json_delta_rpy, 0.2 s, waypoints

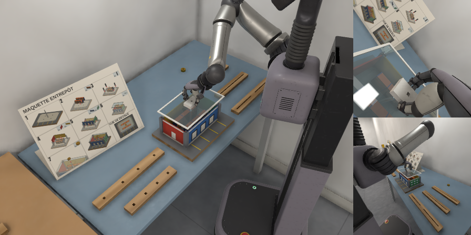R 399 -20 889, 0 -1 -100, 92 -39 0, 31, tips 13 15 105, 20 59 106, 5 59 105, -9 35 47. Base. Camera 123 1002 1809, 23 -68 -69, -95 -31 -1

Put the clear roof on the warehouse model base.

{"arm": {"position": {"x": -0.4, "y": 0.5, "z": -2.2}, "rotation": {"roll": 0.1, "pitch": 0.1, "yaw": 0.0}, "grip": 0.21, "thumb": {"thumb_x": 1.2, "thumb_y": 15.4, "thumb_z": -2.9}, "index": {"index_x": -1.0, "index_y": -9.5, "index_z": -2.1}, "middle": {"middle_x": -0.2, "middle_y": -6.4, "middle_z": -1.9}, "ring": {"ring_x": 0.0, "ring_y": -0.4, "ring_z": 0.7}}, "base": {"forward": -0.1, "left": 0.1, "turn_left": 0.0}}
